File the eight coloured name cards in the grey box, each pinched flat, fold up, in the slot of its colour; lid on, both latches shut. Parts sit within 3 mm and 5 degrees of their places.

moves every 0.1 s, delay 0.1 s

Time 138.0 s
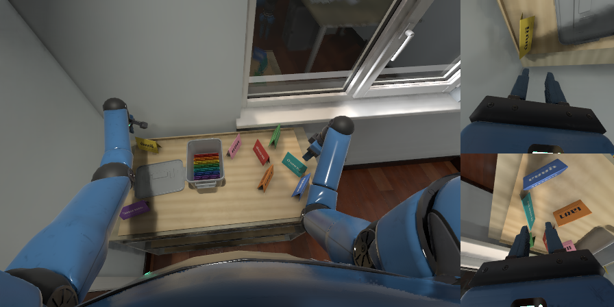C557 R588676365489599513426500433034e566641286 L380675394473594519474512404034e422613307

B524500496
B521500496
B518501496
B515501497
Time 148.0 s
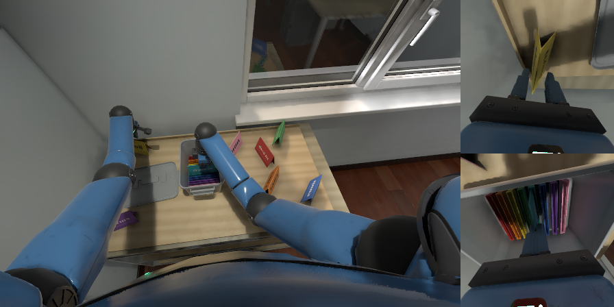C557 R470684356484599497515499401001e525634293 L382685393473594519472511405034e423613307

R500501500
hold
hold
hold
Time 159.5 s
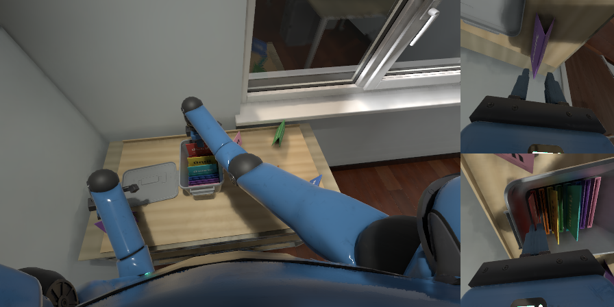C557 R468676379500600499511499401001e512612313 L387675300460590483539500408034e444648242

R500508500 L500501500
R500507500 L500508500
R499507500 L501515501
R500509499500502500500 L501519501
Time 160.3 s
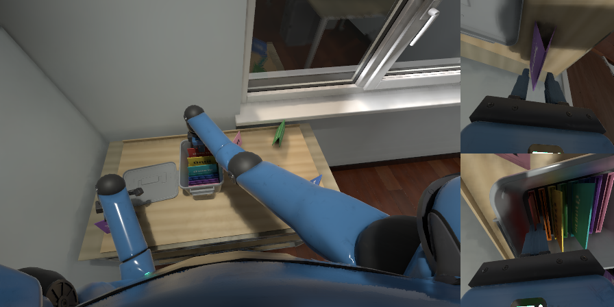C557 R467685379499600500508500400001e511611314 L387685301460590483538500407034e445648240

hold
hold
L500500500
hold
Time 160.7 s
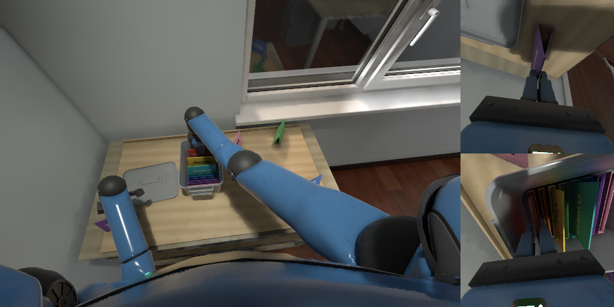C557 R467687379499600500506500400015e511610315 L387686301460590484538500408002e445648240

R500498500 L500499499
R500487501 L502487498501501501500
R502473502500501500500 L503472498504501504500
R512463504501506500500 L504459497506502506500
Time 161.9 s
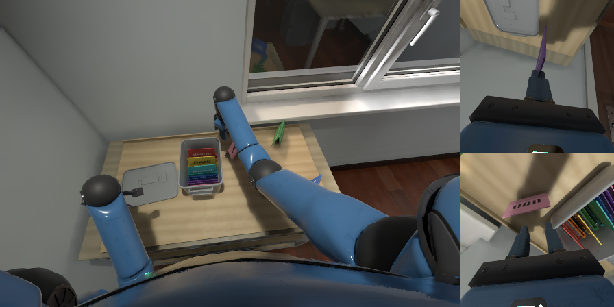C557 R500669390501600505444505418034e528621313 L397650304450585516499519402001e447648234

R553499518503530501500 L523495526495532500500
R553500516503530501500 L523494526496532502500
R553500515504529501500 L523494525495532503500
R553502515504529502500 L523494523495532503500
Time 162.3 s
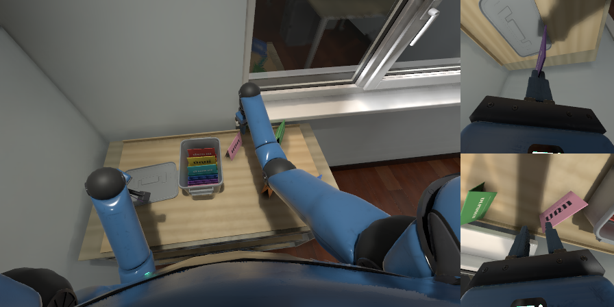C557 R523670398503600509413507452034e539622315 L407647316461587531452510413001e446648239

R552503516504530502500 L524495521496532504500
R551503517504530502500 L526497519496532505500
R551502517504529503500 L526498518496533505500
R549504516504528503500 L526499517496532504500
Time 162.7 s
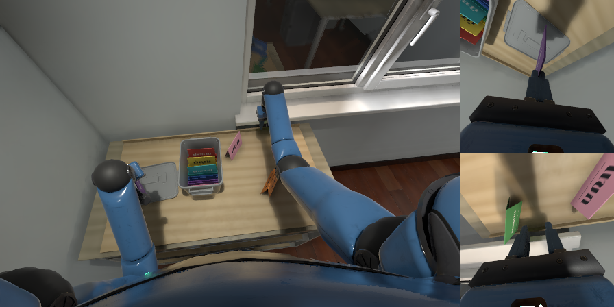C557 R546671405505599513400505496034e548621318 L418645326473587541416500445001e445648244

R544506514504525502500 L527499516496532504500
R531508510503518502500 L528500515497532504500
R518509506502510501500 L528501513497532504500
R508507503501505500500 L529502510498533504500
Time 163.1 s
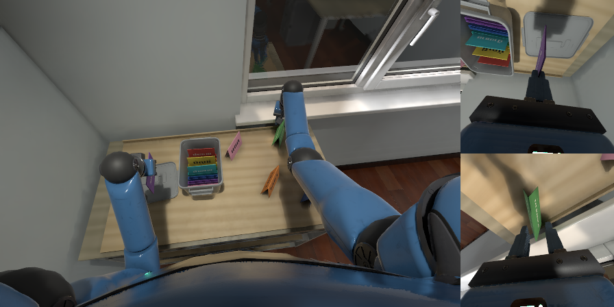C557 R564674411505599516405500532034e556617322 L430645333489589545401492492001e444647248

R503504500 L529502508500533503500
R501501499 L528503507500533502500
L529503506501533501500
L530503504502533500500
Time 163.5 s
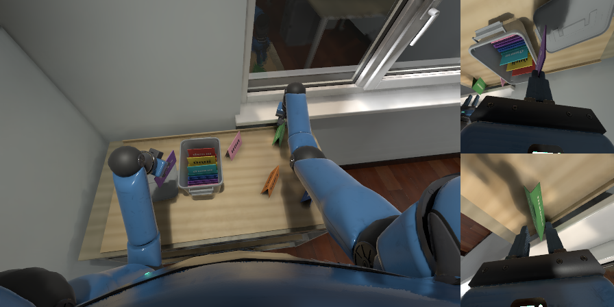C557 R567676411506598516407500537034e558616322 L443646337507589545410487542001e445647252

L532504502502532500500
L532503503503532500500
L531503505504533499500
L530504506504531498500
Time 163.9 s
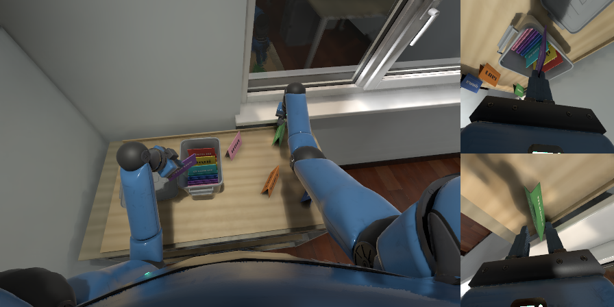C557 R567676411506598516407500536034e558616322 L457648339528588539441484579001e445647254

L527506505503528498500
R500500500 L520506504502521498500
L511506503500513499500
L504505501500506500500
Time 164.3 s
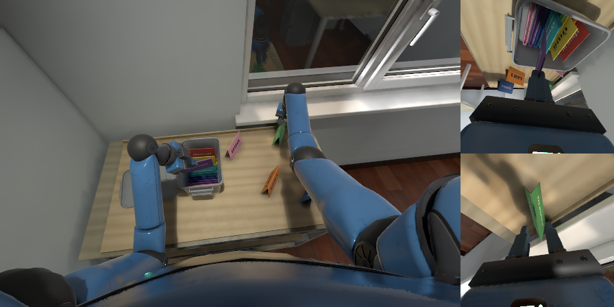C557 R567676411506598516407500536034e558616322 L469651341544585527478481596001e445646259

L500504500500502500500
hold
hold
L500500500
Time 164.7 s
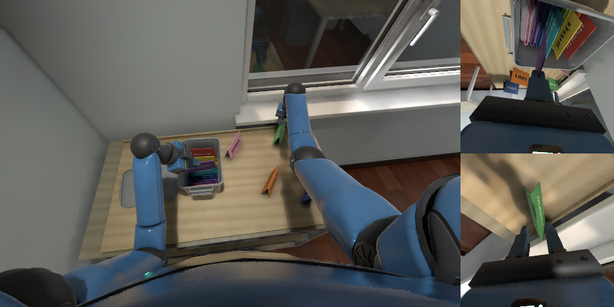C557 R567676411506598516407500536034e558616322 L470652341546586524483481597001e445646260

hold
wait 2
L499514502495502501500
L499530505490504502500
L500543508488505503500
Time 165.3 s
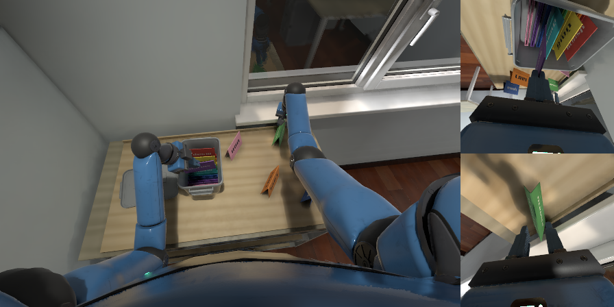C557 R567676412506598516407500536034e558616323 L469655342545586521484484597001e445645261

L500548509488504503500
L499541505492502502500
L499528501
L500516498
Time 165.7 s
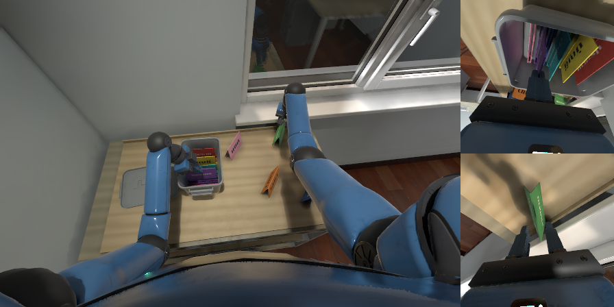C557 R567676411506598516407500536034e558616322 L469674345543590504491500600001e445644266

R500500499 L500508498
R499506500 L500506500
R499513502 L500506501
R500518503 L500509501500498500500
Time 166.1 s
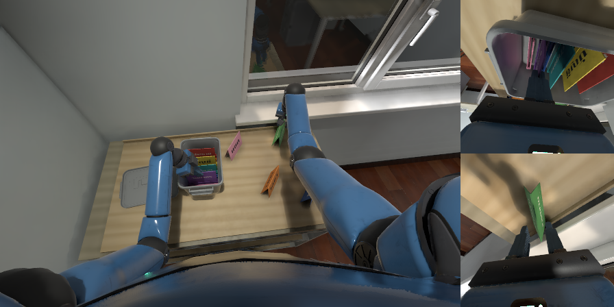C557 R567677412506598516407500536034e558616323 L469680345543590504490500600001e445644265

R501520502 L500511500500497500500
R501518501 L500511499500496500500
R501512500500500500466 L500509499500497500514
R501505500 L500505499500498500508
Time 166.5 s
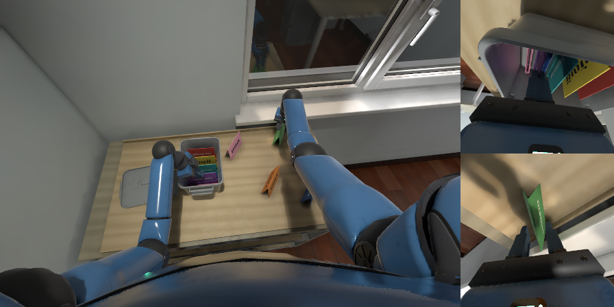C557 R567686412506599516407500536034e558613324 L469684345543590506487500599001e445645263

R500501500
hold
hold
R500500500
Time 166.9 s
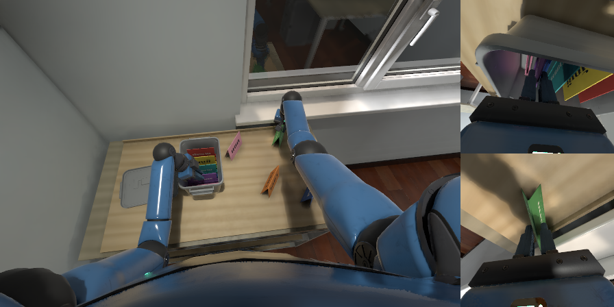C557 R567687412506599516407500536011e558613325 L469686345543590506485500599009e445645262

hold
hold
R500499499 L500498500
R499485499 L499489500
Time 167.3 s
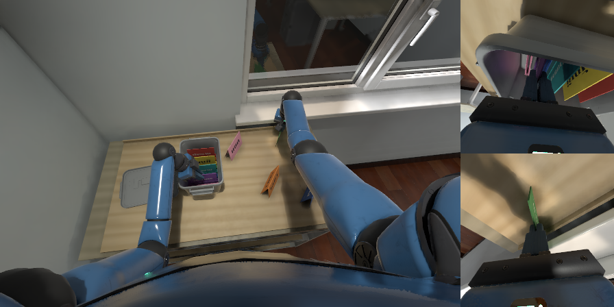C557 R567687413506598516407500536001e558612326 L469685345543590507485500599009e445645262

R498467499500499500500 L499478500
R492456496500495500500 L498466499501500500500
R485452492499492500500 L495459497502500500500
R477454487498487500500 L487459493505499500500
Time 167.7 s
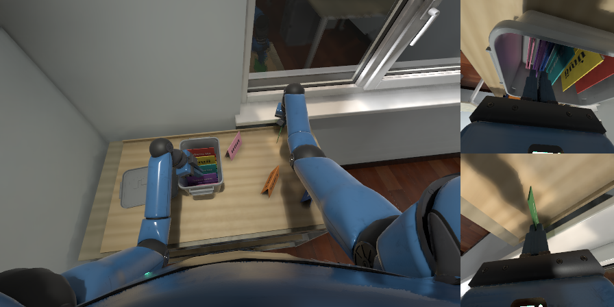C557 R566675411505599516406500533001e557616322 L469676345543590507485499599009e445645263

R469460483498482500500 L479464490508498499500
R461469479498478499500 L475477489509498499500
R456479476498475499500 L476490490509498499500
R453488476497473500500 L485497493506499499500
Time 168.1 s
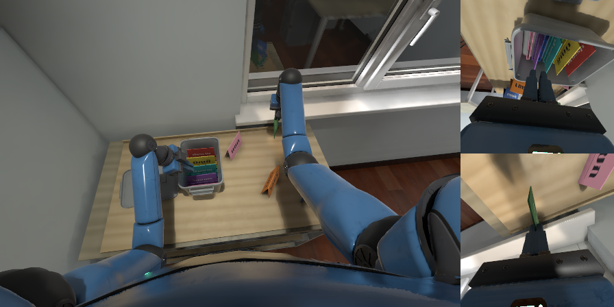C557 R553657405502599515400501509001e552620319 L461661341543589518482488598009e443646260

R452494477497472501500
R452498477498471501500
R453500476499471501500
R454500473502471501500
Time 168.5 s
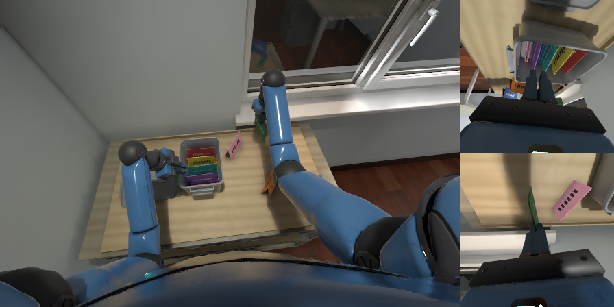C557 R532654394496599512406500467001e545625314 L457660340544587523481483597009e443646256

R454500470505472502500
R454499469505472502500
R453499471504472501500
R453500473503471501500
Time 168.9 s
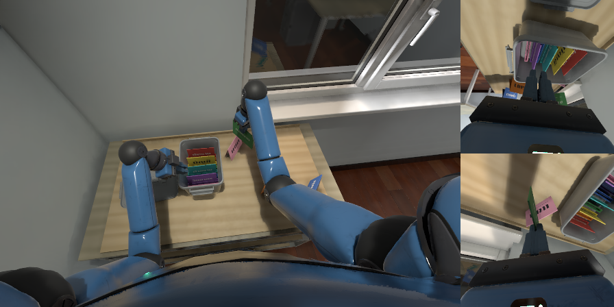C557 R512654382489598515428502430001e538631304 L457661340543587523481484597009e443646256

R454500474502471501500
R453499476502472501500
R451499477501472501500
R452499479500472500500
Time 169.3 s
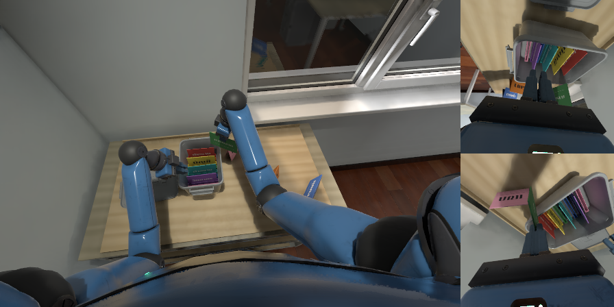C557 R491654370482598513465505407001e531633299 L457661339543587523481484597009e443646256

R456498482500475500500
R467499487500481500500
R478500491500488500500
R488500494500493500500
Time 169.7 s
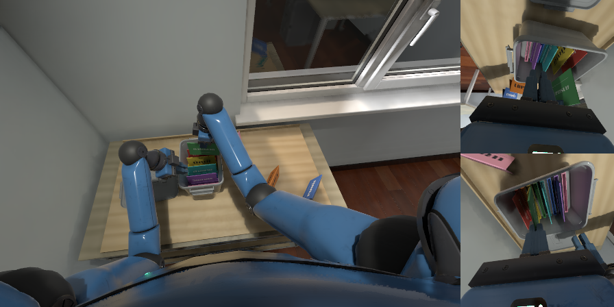C557 R473653363479598505501506400001e524630299 L457661340543587523481484597009e443646256

R495499496500496500500
R498498498500499501500
hold
hold
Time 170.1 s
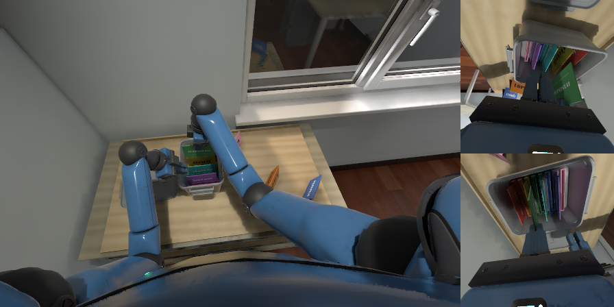C557 R469653361478598504509506401001e522630299 L457661340543587523481484597009e443646256

hold
hold
R500515502498499498500
R500531503496498496500
R499543502496498497500
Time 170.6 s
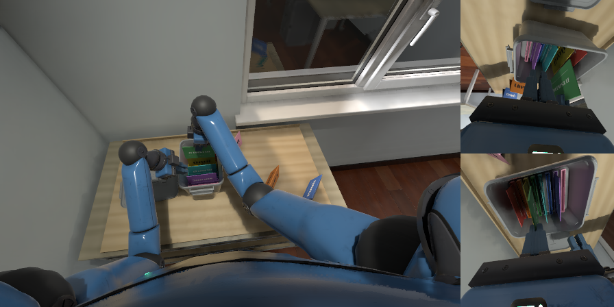C557 R469658362480598501509503400001e522630299 L457660340543587523481484597009e443646256

R498548501498498498500
R499541500499499499500
R499528499
R500517499
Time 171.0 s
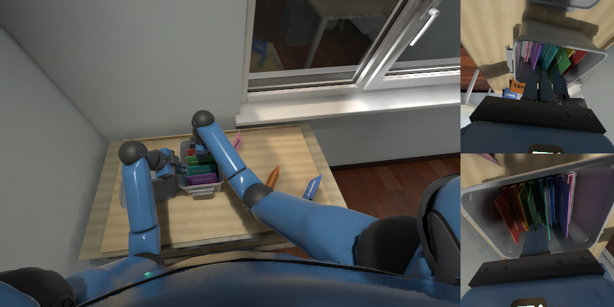C557 R468676362483599497511499401001e522630298 L457661339543587523481484597009e443646256

R500509499
R500505500
R500506500
R500510501500502500500
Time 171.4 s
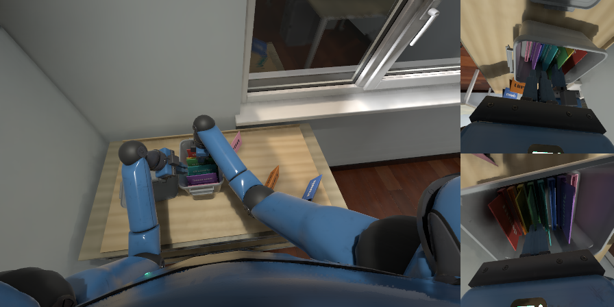C557 R468680362483598498511500401001e523631298 L457661340543587523481484597009e443646256

R500512501500503500500
R500510500500504500500
R500508499501504500514
R501505499500502500508
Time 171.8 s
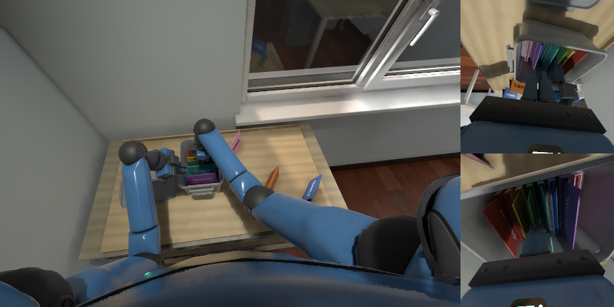C557 R468685362483598499507500400001e523631297 L457661339543587523481484597009e443646256

hold
R500500500
hold
hold
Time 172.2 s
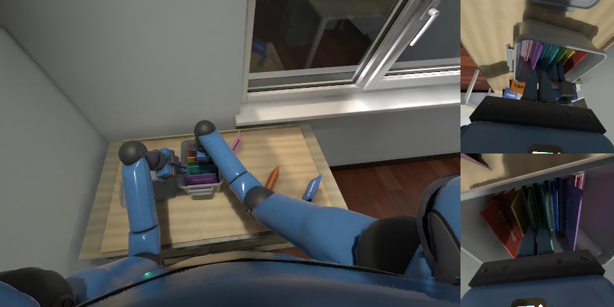C557 R468686362483598499506500400009e523631297 L457661339543587523481484597009e443646256

R500497500
R501486499
R503474499500501499500
R511465497500506499500
R521464495500512498525
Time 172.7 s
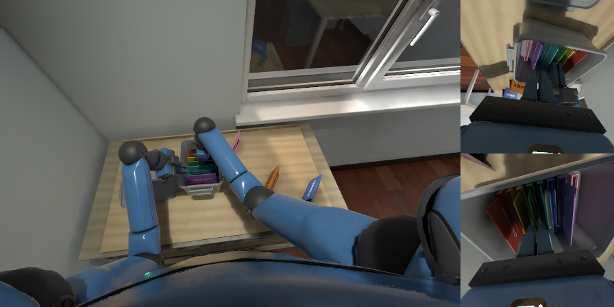C557 R469680362483599499505500400009e523631297 L457661339543587523481484597009e443646256

R537477492499519497500
R549492491499525496500
R553500489500527496500
R553501487501527497500
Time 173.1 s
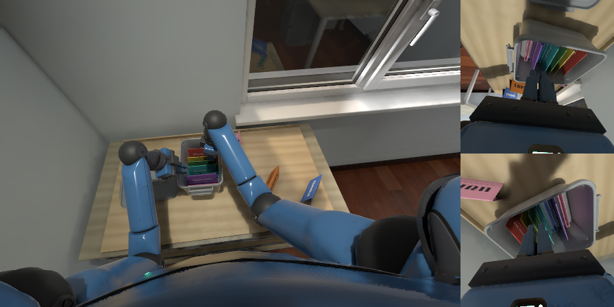C557 R484670359487599503478500402009e530636292 L457661340544587523481484597009e443646256

R554500486502527498500
R555500487503527499500
R555500486504528500500
R555500485504528499500
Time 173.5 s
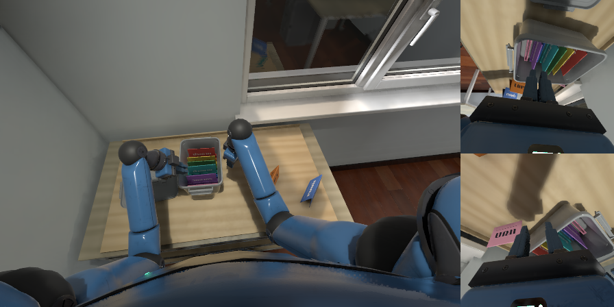C557 R507670353492599510441504419034e541643280 L457661340544587523481484597009e443646256

R554501486503527499500
R552501487502527499500 L500500500
R554500486502528499500
R556500486502528499500
